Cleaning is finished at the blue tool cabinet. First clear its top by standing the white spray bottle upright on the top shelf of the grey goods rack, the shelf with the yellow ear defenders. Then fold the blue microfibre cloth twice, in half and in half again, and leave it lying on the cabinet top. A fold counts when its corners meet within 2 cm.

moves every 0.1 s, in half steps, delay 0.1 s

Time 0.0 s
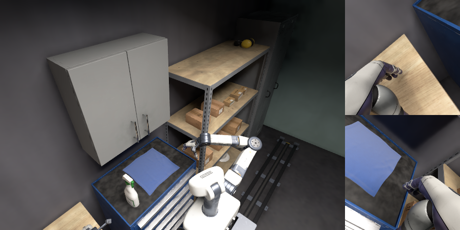C536 R527770501500600500425500567096t515488623i521606624m504606625r487607622l472604602e628736486 L380808377500600500575500433096t515512623i521394624m504394625r487393622l472396602e437808307

hold
R500496500 L500496500
R500486500e500486500 L500486500e500486500
R500470500e500470500 L500470500e500470500
R500458500e500458500 L500456500e500458500
R500448500e500450498 L500448500e496452501
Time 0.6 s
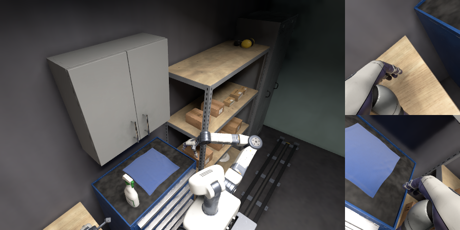C536 R527765501500600500425500567096t515488623i521606624m504606625r487607622l472604602e628731486 L380802377500600500575500433096t515512623i521394624m504394625r487393622l472396602e437803308

R500448500e500450498 L500450500e496452501
R500454500e500456500 L500456500e500456500
R500456500e500456500 L500456500e500456500
R500458500e500456500 L500456500e500458500
R500458500e500458500 L500458500e500458500
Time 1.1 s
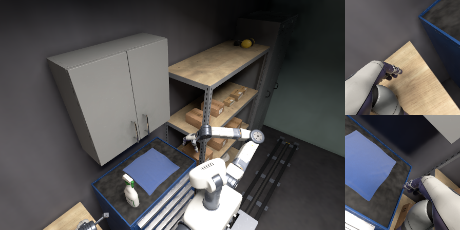C536 R527753501500600500425500567096t515488623i521606624m504606625r487607622l472604602e628721486 L380791377500600500575500433096t515512623i521394624m504394625r487393622l472396602e436793308

R500460500e500460500 L500460500e502460500
R500458500e500458500 L500458500e500458500
R500460500e500460500 L500460500e500458500
R500458500e500458500 L500458500e500458500
R500464500e500462502 L500464500e504460499
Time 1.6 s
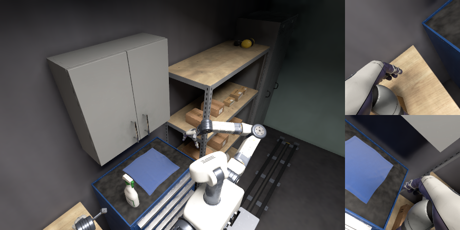C536 R527742501500600500425500567096t515488623i521606624m504606625r487607622l472604602e628710486 L380780377500600500575500433096t515512623i521394624m504394625r487393622l472396602e436782308

R500476500e501472504 L500476500e506470499
hold
hold
hold
hold
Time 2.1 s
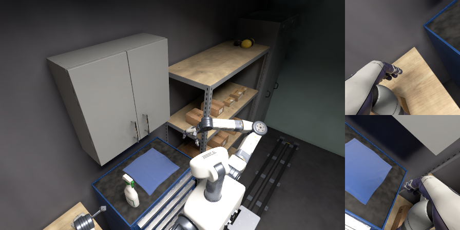C536 R527738501500600500425500567096t515488623i521606624m504606625r487607622l472604602e628704486 L380776377500600500575500433096t515512623i521394624m504394625r487393622l472396602e437776307

hold
R502496498 L504500501500498500500t500499500i500501500m500501500r500501500l500501500
R509488494493500495500 L522510516503484497500t500496501i500502501r500504500l500503501
R515478486485498489500 L544524531507470494500t500483504i500510503m500507501l500502501
R523470476480498482500 L565538543511456493500t500498501i500502501m500503500
R529464467475498481500 L576546546513448493500
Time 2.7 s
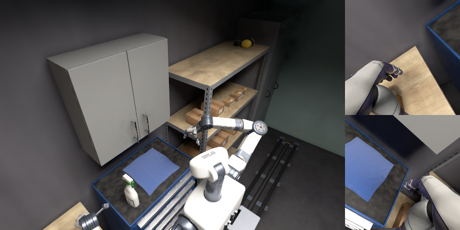C536 R530735499505600493425509566096t515488623i521606624m504606625r487607622l472604602e627699484 L386779382502600504584500445088t515502626i521400626m504398626r487397622l472398603e441782310

R534462460475496481500 L582554545515446495500
R537462455477496481500 L584558547520446496500t500503499l500501501
R538464452480496482500 L584556545522446499500
R538466448482496484500 L586554546525446503500l500500501
R535472453484496485500 L584542547528448506500
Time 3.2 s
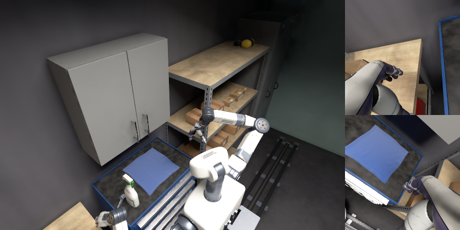C536 R539726488521595475427532560096t515488623i521606624m504606625r487607622l472604602e627693481 L406792393500598520599502488096t515508624i521398625m504397625r487397622l472399604e452796317

R532474458489496488500 L583532549530450507500
R525480466492498490500 L579520550533452511500
R519486475494498493500 L575504551536454516500
R510492488 L569488550539458520500e576530546
R503498495498500498500 L562476546542462521500e567520540
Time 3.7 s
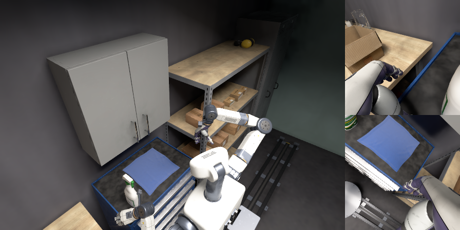C536 R546720477531589468429544555096t515488623i521606624m504606625r487607622l472604602e628690478 L426799407478587543594507534096t515509624i521398625m504397625r487397622l472400605e475810330

L554466539544468523500e560514531
L546460533545472527500e554510523
L536458525547476526500e543508511
L526460517547482524500e533504499
L514466509542488521500e519502492
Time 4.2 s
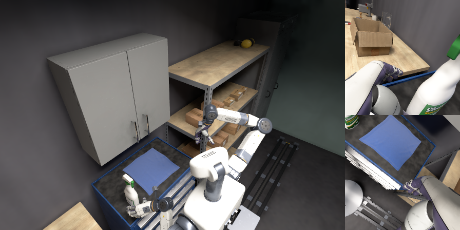C536 R547720477532589467429545554096t515488623i521606624m504606625r487607622l472604602e628690478 L439789417446557562578506562096t515509624i521398625m504397625r487397622l472400605e490814338

L507476505532492515500e510500490
L502488502518496508500
hold
hold
L485508514t500495500i500503500m500505500r500505500l500502501
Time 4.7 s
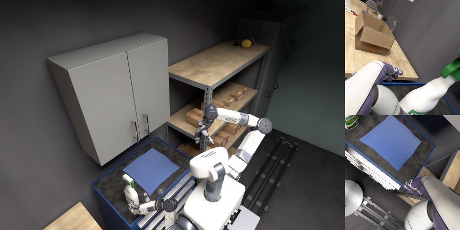C536 R547720477532589467429545554096t515488623i521606624m504606625r487607622l472604602e628690478 L441782419436535569573500568096t515509624i521398625m504397625r487397622l472400605e493814336

L469516527500502500500
L463520537t500498500i500503500m500501500e457496518
L463518537t500493501i500503500m500502500e442492517
L463518537t500499500i500501500m500501500e451492521
L469516534500502500500t500501500
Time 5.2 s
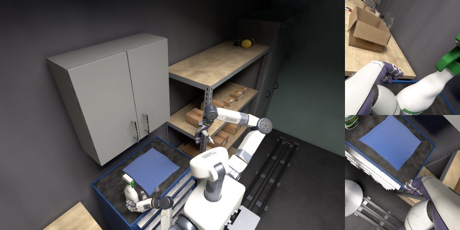C536 R547720477532589467429545554096t515488623i521606624m504606625r487607622l472604602e628690478 L434786426437534569574500567086t515503624i521403626m504401625r488402622l472403606e486813339

L472516531
L478512528
L486508518
hold
hold
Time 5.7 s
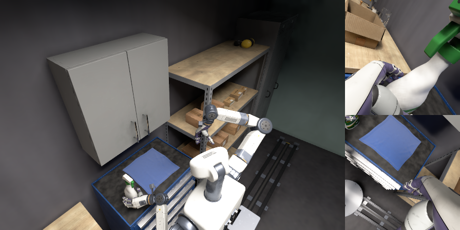C536 R547720477532589467429545554096t515488623i521606624m504606625r487607622l472604602e628690478 L427790434437534570574500567086t515504624i521403626m504402625r488402622l472403606e481812344

hold
hold
Lt500488500i500511500m500512500r500512500l500510503
Ll500511503
Lt500489500i500510500m500512500r500512500l500513502
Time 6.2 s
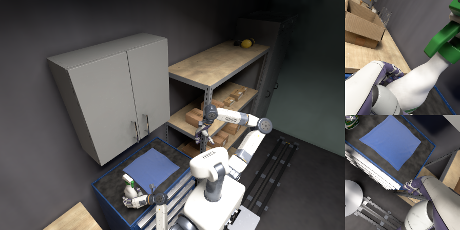C536 R547720477532589467429545554096t515488623i521606624m504606625r487607622l472604602e628690478 L427789433437534570574500567080t515501625i521406626m504406625r488405622l473406607e481812344

Lt500489500i500510500m500512500r500512500l499508499
Lt500489500i500511500m500512500r500512500
Lt500502500i500511500m500512500r500512500l500508499
Lt500496499i500502499m500502499r500501500l500503500
Lt501479497i500506498m500503498r500502499
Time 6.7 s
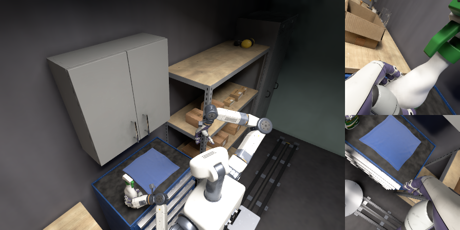C536 R547720477532589467429545554096t515488623i521606624m504606625r487607622l472604602e628690478 L427789433437534570574500567053t515492625i521424626m504425626r487426622l472425609e481812344

Lt502463493i500510498m500504498r500502499
Lt503462491i499515497m500508498
L498488498t502462490i499519496m500512497l500501500
L498466498i500520496m500513497l500502500
L500446500m501513497r501505499e488496527
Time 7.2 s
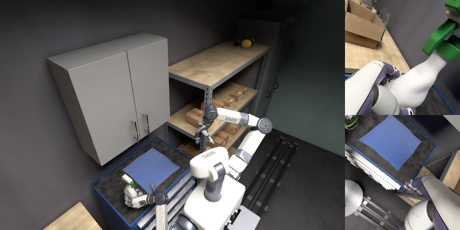C536 R547720477532589467429545554096t515488623i521606624m504606625r487607622l472604602e628690478 L427789433437535570574500567050t515487624i520422625m503422625r487423622l472425609e481812344

L502440500t505463490l500502500e484494530
L504450499e489494525
L504474499e497496513
R502500500
hold
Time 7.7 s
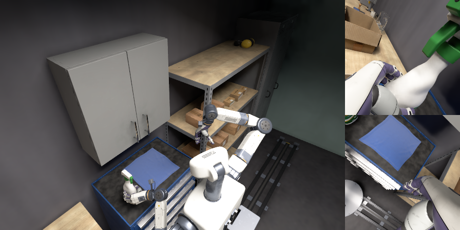C536 R547720477532589467429545554096t515488623i521606624m504606625r487607622l472604602e628690478 L427778434437535570575500567050t514487624i521422625m504422625r487422622l472426609e479811350

hold
L502496498
B500495500
B500487500
B500477500
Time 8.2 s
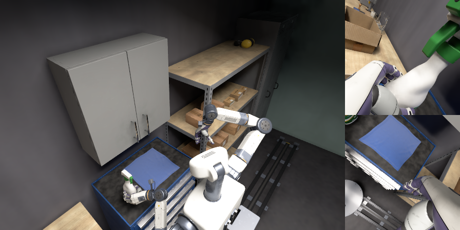C536 R547719477532589467429546554096t515488623i521606624m504606625r487607622l472604602e629690479 L427778434437534570574500567050t514487624i521422625m504422625r487422622l472426609e480811351

B500468500
B500459500
B500452501
Lt506463490l499502500 B500446501
B500440500
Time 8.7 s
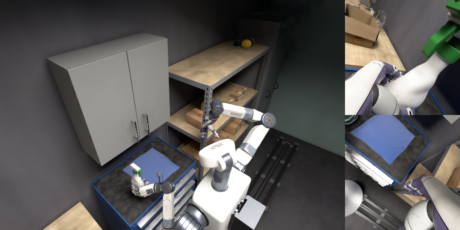C536 R559720491532589467429546554096t515488623i521606624m504606625r487607622l472604602e641690493 L440778448437534570574500567050t514487624i521422625m504422625r487422622l472426609e492811364

B500437500
B500434501
B500433501
B500433500
B500434500
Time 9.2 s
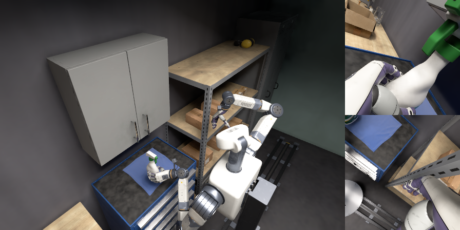C536 R585720521532589467429545554096t515488623i521606624m504606625r487607622l472604602e670690525 L466778477437534570574500567050t515487624i521422625m504422625r487423622l472427609e521811396

B499437501
B499441501
B500445500
Lt503463490i499520496l501501500 B500451500
B500459500
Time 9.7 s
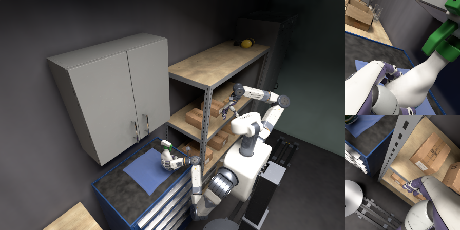C536 R606720543532589467429545554096t515488623i521606624m504606625r487607622l472604602e687690545 L486778499437534570574500567050t516487624i521422625m504422625r487423622l472427609e539811416

B500467500
B500476500
B500485500
hold
hold
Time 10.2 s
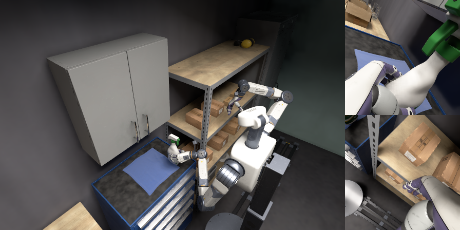C536 R617720556532589467429545554096t515488623i521606624m504606625r487607622l472604602e698690557 L498778512437534570574500567050t515487624i520422625m504422625r487423622l472426609e550811428

hold
hold
hold
hold
L494480501500510500500e467492489
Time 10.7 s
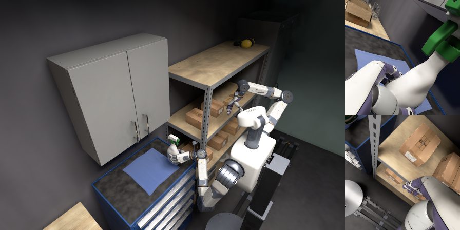C536 R617720556532589467429545554096t515488623i521606624m504606625r487607622l472604602e698690557 L497778512437534570574500567050t515487624i520422625m504422625r487423622l472426609e550811428

L484462500500522500500e436482480
L473442498500530500500e427476476
L473430500500536500500e432474480
L478412503502538500500e432470491
L483402506500540500500e429464504
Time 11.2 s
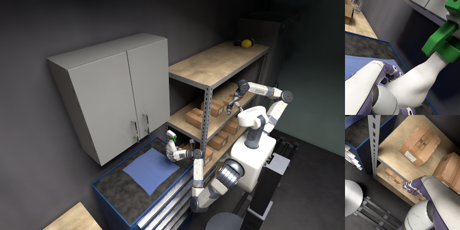C536 R616720556532589467429546554096t515488623i521606624m504606625r487607622l472604602e698690557 L493769513452535581586500551050t515487624i520422625m504422625r487423622l472426609e536806424

L487390507500538500500e422456518
L491386506500536500500e423448532
L495382505500534502500e429440541
L501382506500532502500e432434546
L506382507500530500500e434428552
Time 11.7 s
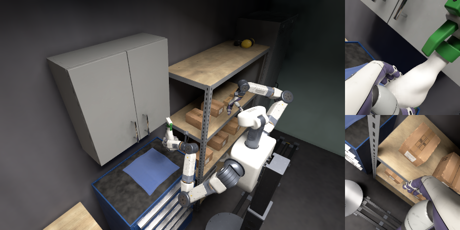C536 R617720556532589467429546554096t515488623i521606624m504606625r487607622l472604602e698690557 L490741515482535592598500519050t515487624i520422625m504422625r487423622l472426609e517794430

L510384506500528500500e441422556
L512384508502526500500e450418559
L514382507502526500500e455412557
L518384506500524500500
L522382505500522502500
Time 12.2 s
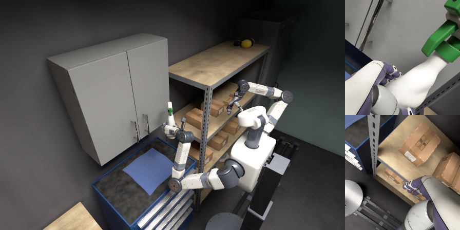C536 R617720556532589467429546554096t515488623i521606624m504606625r487607622l472604602e698690557 L494708518509534593600499491050t515487624i520422625m504422625r487423622l472426609e501768447

L526386508500522502500e466396532
L529386510502522500500e459386501
L531388509502520500500e466386495
L533388509500520500500e480386504
Re498498500 L538390514500518500500e492392510
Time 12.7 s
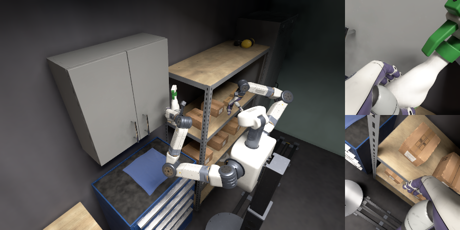C536 R617720556532589467429546554096t515488623i521606624m504606625r487607622l472604602e698690557 L501682520526534590596500473050t515487624i520422625m504422625r487423622l472426609e494745451

Re500500500 L543394517502518500500e505400521
L548396522502516500500e518406533
L551396527502516500500
L555402533500514500500i501519497l499502500e528406524
L557406536500512502500e529404510
